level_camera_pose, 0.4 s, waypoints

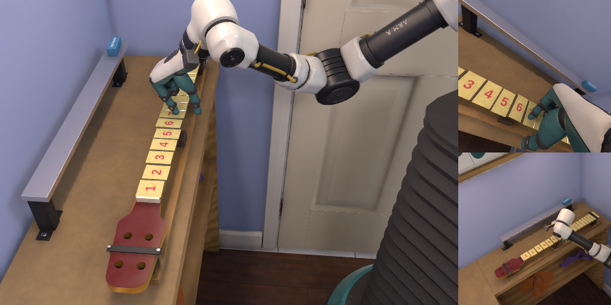R -112 559 771, 10 100 -1, -97 10 22, 29, tips 10 2 125, 17 47 124, 6 45 63, -10 43 56, -21 42 51. Base. Camera 617, 0 66 75, 100 0 0
R472640443510600499403510522029t500500500i500500500m500500500r500500500l500500500 B500500500

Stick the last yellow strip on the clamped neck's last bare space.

R475640443512599499401512508034t499495499i499504501 B500499501
